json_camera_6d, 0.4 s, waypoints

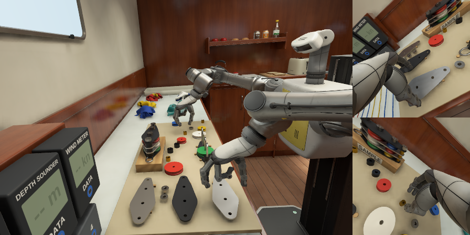R 45 29 1065, 6 95 32, -100 6 3, 34, tips 15 26 134, 26 75 135, 7 76 135, -11 43 71. L 141 186 588, 3 95 32, 100 -3 -2, 88, tips 10 3 134, 26 -102 136, 7 -102 136, -11 -43 71. Base. Camera 1269, -6 -95 -32
{"right": {"position": [0.045, 0.029, 1.065], "rotation": [-0.011, 0.317, -0.948, -0.998, 0.055, 0.030], "gripper": 0.034, "thumb": [0.015, 0.026, 0.134], "index": [0.026, 0.075, 0.135], "middle": [0.007, 0.076, 0.135], "ring": [-0.011, 0.043, 0.071]}, "left": {"position": [0.141, 0.186, 0.588], "rotation": [0.011, -0.322, 0.947, 0.999, -0.027, -0.021], "gripper": 0.088, "thumb": [0.010, 0.003, 0.134], "index": [0.026, -0.102, 0.136], "middle": [0.007, -0.102, 0.136], "ring": [-0.011, -0.043, 0.071]}, "base": [0.000, 0.000, 0.000]}

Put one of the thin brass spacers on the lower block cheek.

{"right": {"position": [0.045, 0.029, 1.065], "rotation": [-0.010, 0.319, -0.948, -0.998, 0.056, 0.030], "gripper": 0.033, "thumb": [0.014, 0.025, 0.134], "index": [0.026, 0.076, 0.136], "middle": [0.007, 0.076, 0.136], "ring": [-0.011, 0.043, 0.072]}, "left": {"position": [0.141, 0.186, 0.586], "rotation": [0.009, -0.319, 0.948, 0.999, -0.029, -0.019], "gripper": 0.088, "thumb": [0.010, 0.002, 0.134], "index": [0.026, -0.103, 0.135], "middle": [0.007, -0.103, 0.135], "ring": [-0.011, -0.043, 0.071]}, "base": [0.000, 0.000, -0.001]}
